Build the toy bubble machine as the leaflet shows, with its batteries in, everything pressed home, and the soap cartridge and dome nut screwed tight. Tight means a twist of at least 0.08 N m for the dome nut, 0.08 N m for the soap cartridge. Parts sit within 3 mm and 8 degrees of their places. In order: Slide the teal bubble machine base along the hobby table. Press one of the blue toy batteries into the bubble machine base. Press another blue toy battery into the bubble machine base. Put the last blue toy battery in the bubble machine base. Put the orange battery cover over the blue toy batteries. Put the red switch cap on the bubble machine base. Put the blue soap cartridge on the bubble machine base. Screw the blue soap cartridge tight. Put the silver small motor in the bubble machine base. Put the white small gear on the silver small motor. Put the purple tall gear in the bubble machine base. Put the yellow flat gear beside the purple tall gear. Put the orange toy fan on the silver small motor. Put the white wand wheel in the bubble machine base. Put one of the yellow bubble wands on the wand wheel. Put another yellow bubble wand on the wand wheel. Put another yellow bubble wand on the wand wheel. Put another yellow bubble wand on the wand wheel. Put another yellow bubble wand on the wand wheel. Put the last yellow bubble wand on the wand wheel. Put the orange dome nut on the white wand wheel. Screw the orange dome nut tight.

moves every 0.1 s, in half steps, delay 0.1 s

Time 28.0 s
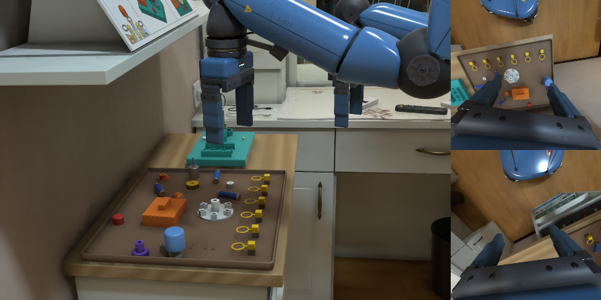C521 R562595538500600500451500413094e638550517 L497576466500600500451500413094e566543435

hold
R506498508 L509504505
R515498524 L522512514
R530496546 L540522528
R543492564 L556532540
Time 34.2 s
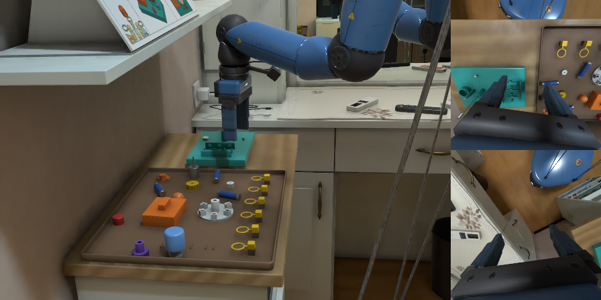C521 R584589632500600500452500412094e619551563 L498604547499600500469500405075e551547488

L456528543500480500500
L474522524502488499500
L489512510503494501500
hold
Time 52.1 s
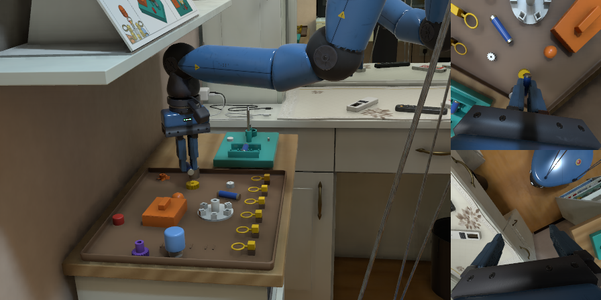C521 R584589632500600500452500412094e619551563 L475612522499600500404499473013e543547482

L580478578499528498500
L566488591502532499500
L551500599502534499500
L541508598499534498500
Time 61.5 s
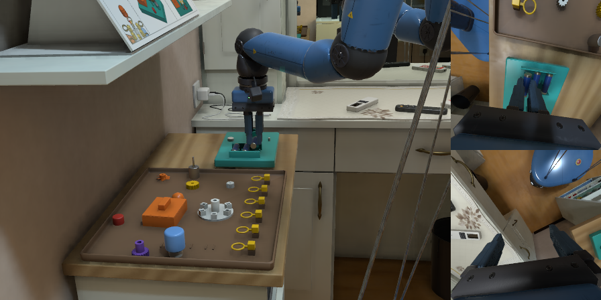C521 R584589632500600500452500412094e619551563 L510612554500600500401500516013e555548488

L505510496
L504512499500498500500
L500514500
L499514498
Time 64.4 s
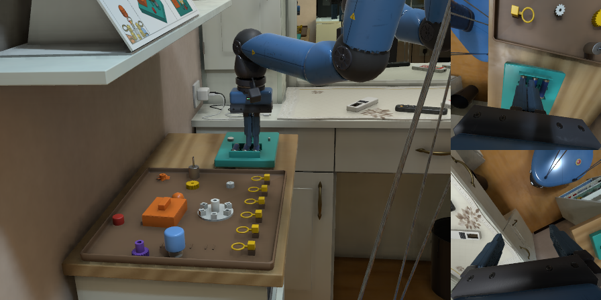C521 R584589632500600500452500412094e619551563 L508611550500600500401500514010e555549486

L433496411500504500500
L426496403498504501500
L426498399498504501500
L430498397
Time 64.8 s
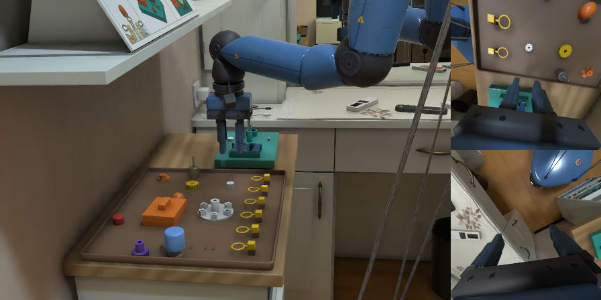C521 R584589632500600500452500412094e619551563 L492610529500600500402500518028e554550479

L433498394498502501500
L437500393498504501500
L436502395
L433504399499502503500
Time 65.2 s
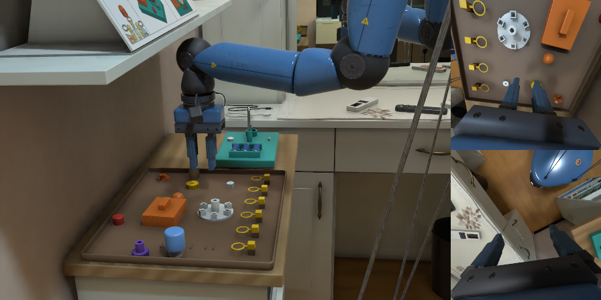C521 R584589632500600500452500412094e619551563 L480610509501600500402501520028e552549476

L436506408499504503500
L445506422
L461510444
L478512467
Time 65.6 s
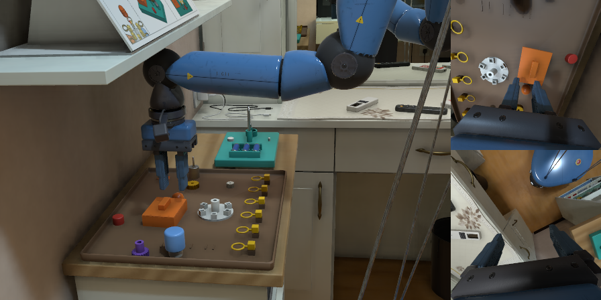C521 R584589632500600500452500412094e619551563 L465611487500600500402500522028e543548472

L491508486
hold
L500500500500502500500
hold
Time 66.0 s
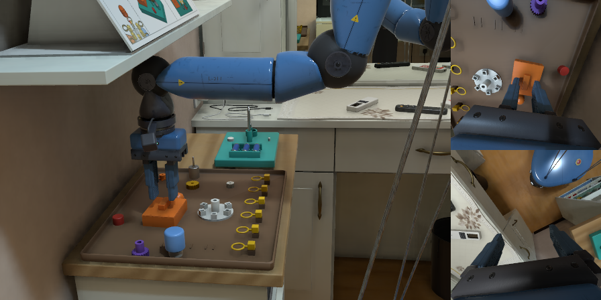C521 R584589632500600500452500412094e619551563 L463613484500600500402500522028e542547472

hold
L500508500
L500516500
L500520500
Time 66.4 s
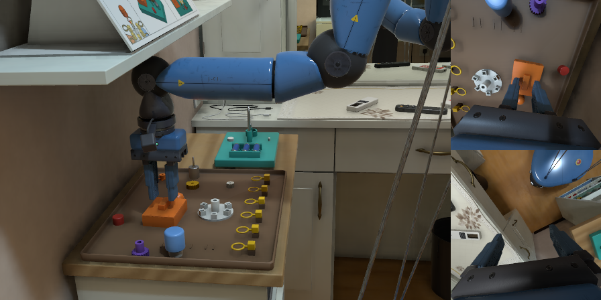C521 R584589632500600500452500412094e619551563 L463614484500600500403500523028e542547472

L500518500500502500472
L500512500
hold
hold
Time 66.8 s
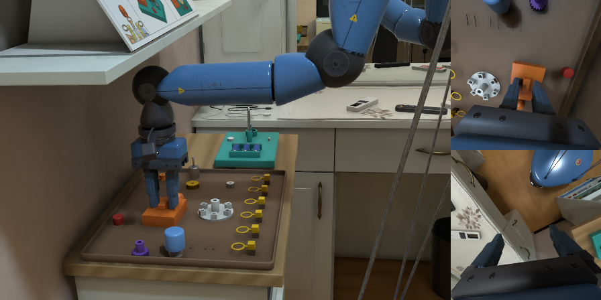C521 R584589632500600500452500412094e619551563 L463617484500600500403500523028e541547472

hold
hold
L500496500
L503484501
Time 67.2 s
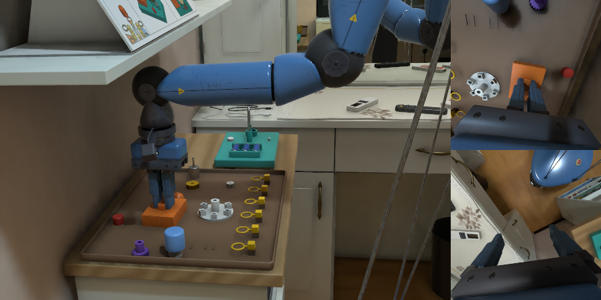C521 R584589632500600500452500412094e619551563 L463617484500600500403500523013e541547472

L508470506500498500500
L524464515500494500500
L545464525500492500500
L568468542500484500500
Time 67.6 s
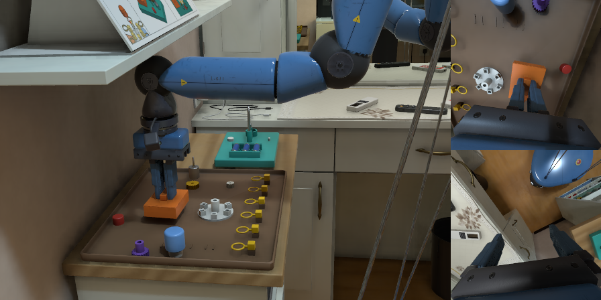C521 R584589632500600500452500412094e619551563 L466612486500600500402500521013e544548472

L585476555500476500500
L591486566499468498500
L589492573501462497500
L585492578502452499500
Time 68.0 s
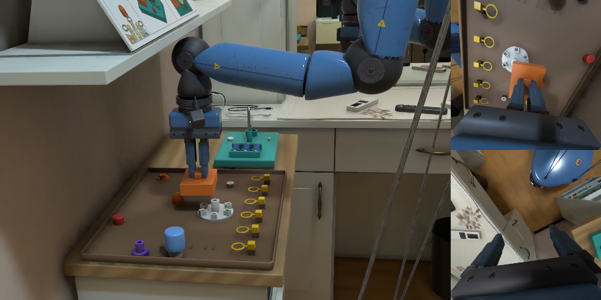C521 R584589632500600500452500412094e619551563 L485606499500600499400500501013e561551471

L578492585502440499500
L567492593502430499500
L554490600502424499500
L538492608502418499500
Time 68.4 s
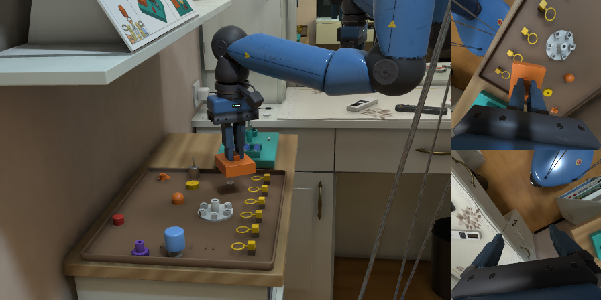C521 R584589632500600500452500412094e619551563 L499605515499600500408499462013e565551470

L526494612501414497500
L511494611502416499500
L499496606502418499500
L493502589502432499500
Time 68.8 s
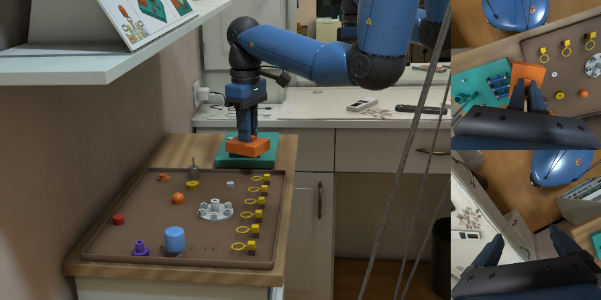C521 R584589632500600500452500412094e619551563 L505603539499600499447499415013e559550479

L494508568502450499500
L496514542502470499500
L496518518502486499500
L499514504
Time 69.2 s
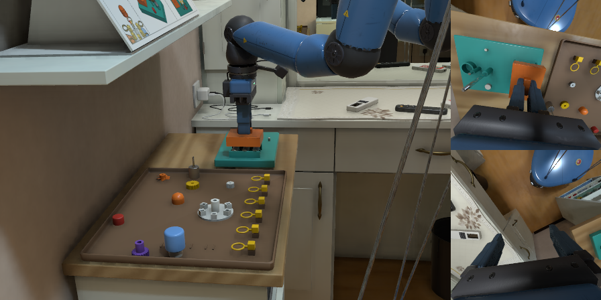C521 R584589632500600500452500412094e619551563 L504606554500600500485500401013e552547490

hold
L500500500
hold
hold
hold
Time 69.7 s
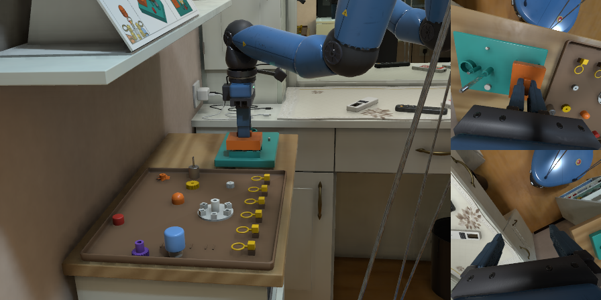C521 R584589632500600500452500412094e619551563 L504607554500600500486500401013e552547490

hold
L503504501
L503508503
L503510501
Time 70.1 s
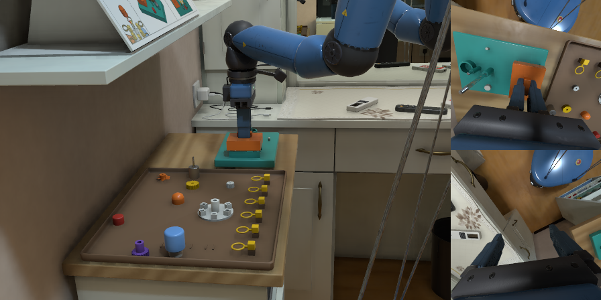C521 R584589632500600500452500412094e619551563 L504608555500600500486500401013e552547491

L500512500
L502514499
L501512502
L501512502501500502500
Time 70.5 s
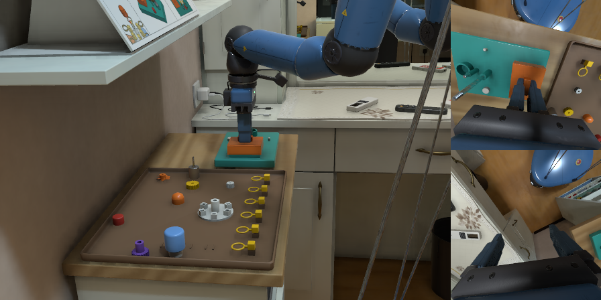C521 R584589632500600500452500412094e619551563 L504611555500600500486500401013e552547491

L501512502
L503512501
L500512500
hold
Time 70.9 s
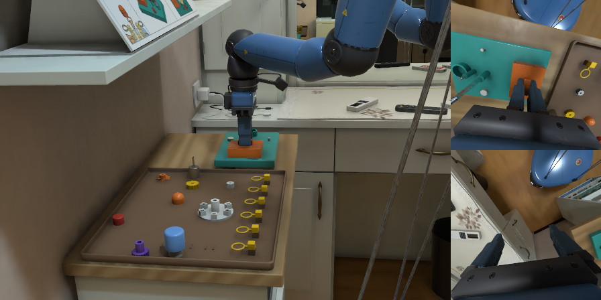C521 R584589632500600500452500412094e619551563 L504613555500600500486500401013e552547491

hold
hold
L503506501500500500509
L503500501
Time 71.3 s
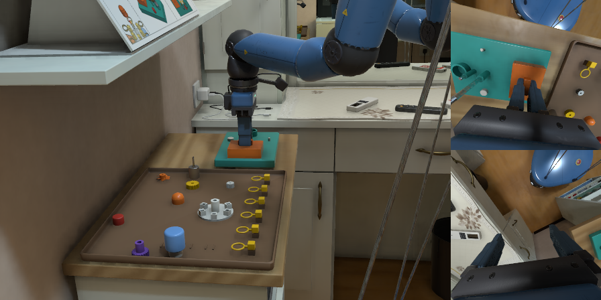C521 R584589632500600500452500412094e619551563 L504613555500600500486500401013e552547491

hold
hold
L503494501500500500509
L501490502
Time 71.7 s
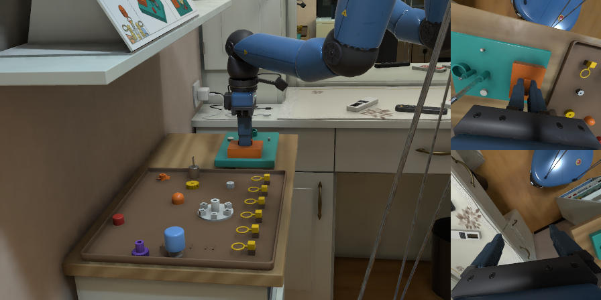C521 R584589632500600500452500412094e619551563 L504612555500600500486500401014e552547491

hold
L501492502500500500509
L500494500
hold
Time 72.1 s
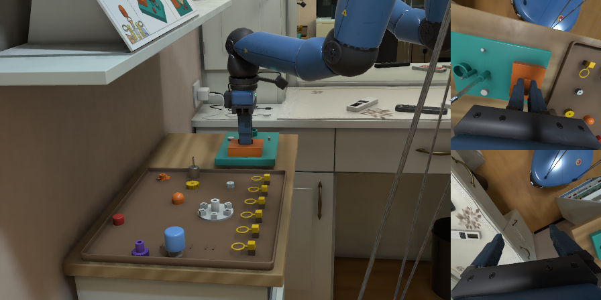C521 R584589632500600500452500412094e619551563 L504612555500600499486499401014e552547491

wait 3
L500496500500500500515
L500498500500500500504
L499492498
L499482496
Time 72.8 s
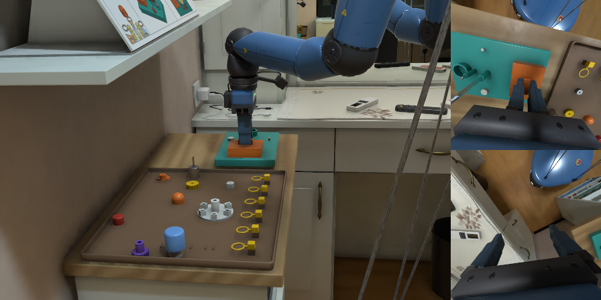C521 R584589632500600500452500412094e619551563 L504612555500600499486499401014e552547491

L493476481501500502523
L484482461
L470488438501500502500
L452492417501500504500
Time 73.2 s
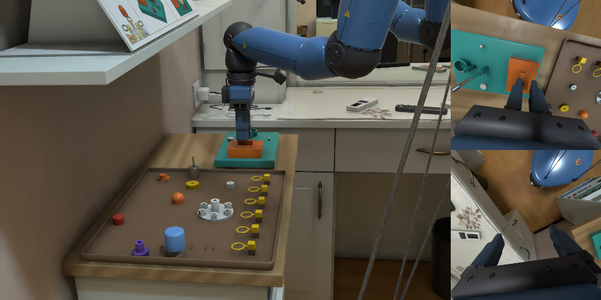C521 R584589632500600500452500412094e619551563 L502608551499600500486500401018e553548488

L440496407499500504500
L431498406499500504500
L425502407
L420506411499500504500
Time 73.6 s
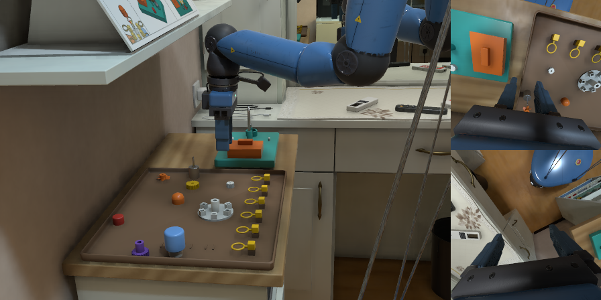C521 R584589632500600500452500412094e619551563 L488606529496600501486501401037e553549479

L415510415
L415514415499500504500
L416516417499500504500
L418518416499500504500
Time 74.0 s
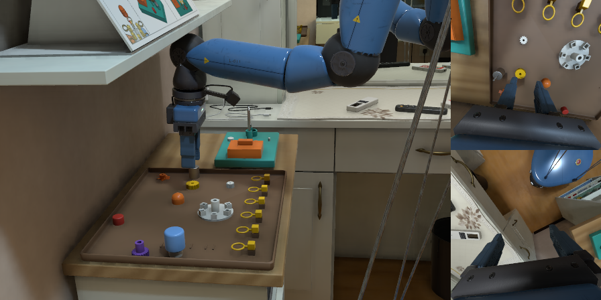C521 R584589632500600500452500412094e619551563 L470609510494600502486501401037e546548477

L417518415498498507500
L416518413498500507500
L422516417500500506500
L433516428
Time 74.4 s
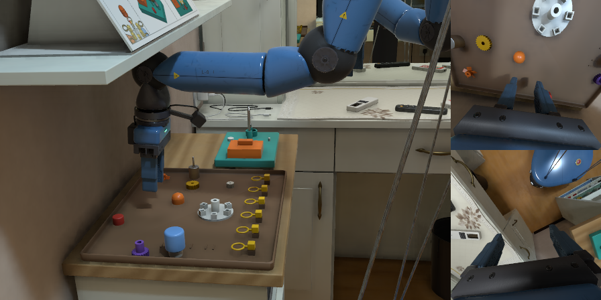C521 R584589632500600500452500412094e619551563 L454613494491600501486500401037e537545475

L449516446499500504500
L466516463
L481512481
L494504494
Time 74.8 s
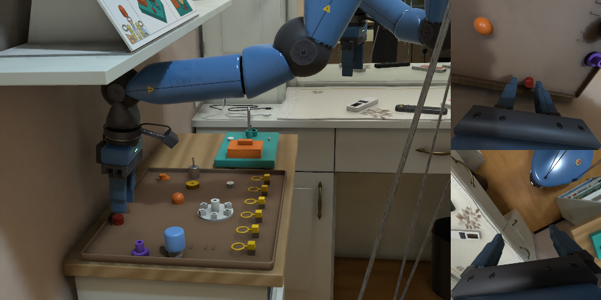C521 R584589632500600500452500412094e619551563 L443616481488599502486500401037e528542472

hold
hold
hold
hold
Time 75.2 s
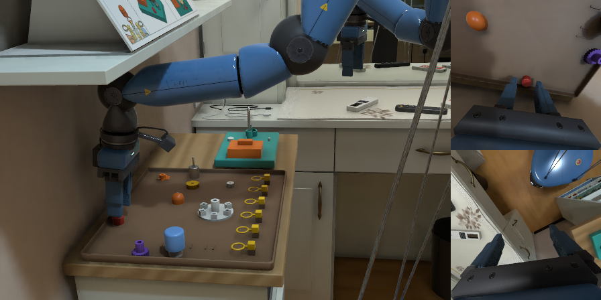C521 R584589632500600500452500412094e619551563 L442617480488599502486500401037e527541472

L502510499
L503520497
L503524497
L503522497500500500463
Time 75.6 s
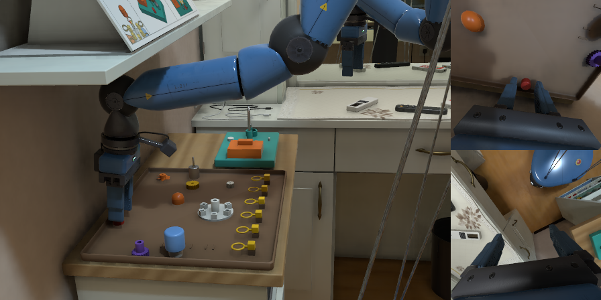C521 R584589632500600500452500412094e619551563 L442621480488599502486500401037e526541472

L502512499
hold
L500500500
hold
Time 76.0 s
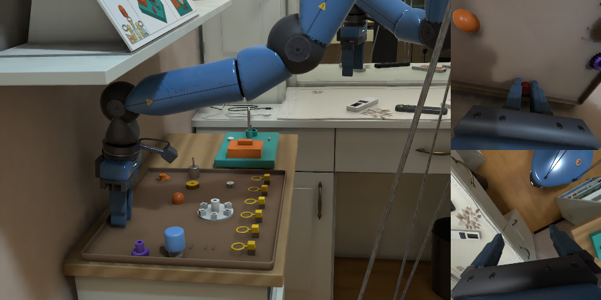C521 R584589632500600500452500412094e619551563 L442622480488599502486500401021e526541472

hold
L502498499
L506492504
L514484510
L532482525
